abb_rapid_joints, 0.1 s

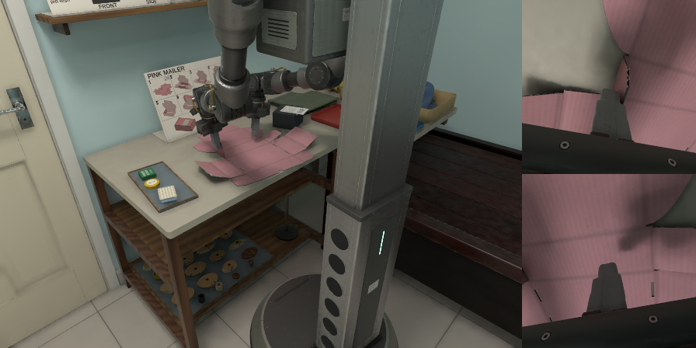R joints 24 -11 -5 56 0 -80 7, 543 -98 57, 0 14 -99, 3 -99 -14, 0. L joints 23 -10 -7 58 -6 -80 18, 536 88 58, 1 -14 -99, 3 -99 14, 0. Torso joints 945. Base. Camera -576 684 676, 69 -50 -52, -60 -80 -3
T_ROB_R: MoveAbsJ [23.9,-11.0,-5.1,55.7,0.1,-79.5,7.1], vmax, fine, tool0;
T_ROB_R: g_MoveTo 0.0;
T_ROB_L: MoveAbsJ [22.6,-10.3,-6.9,57.9,-5.8,-79.8,17.9], vmax, fine, tool0;
T_ROB_L: g_MoveTo 0.0;
Set_torso [944.9];
Set_base [0.0,0.0,0.0];

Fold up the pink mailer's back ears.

T_ROB_R: MoveAbsJ [25.4,-11.0,-3.1,49.7,-5.7,-75.0,11.1], vmax, fine, tool0;
T_ROB_L: MoveAbsJ [24.0,-10.5,-5.6,51.9,-9.4,-74.6,20.3], vmax, fine, tool0;
T_ROB_L: g_MoveTo 0.3;
